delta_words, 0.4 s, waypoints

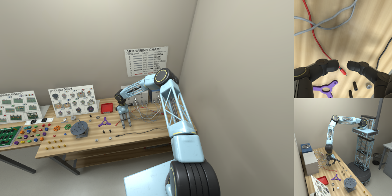R -229 1007 725, -3 99 -10, 38 -8 -92, 16, tips 0 -21 157, 30 124 157, 0 19 160, -30 124 157. Base. Camera 1075, 0 71 70, 100 0 0

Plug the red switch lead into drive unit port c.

R left 35 down 34 near 17 tipaway 1 tipleft 1 close 1t500500500i500499501m500500500r500500500 B500500500
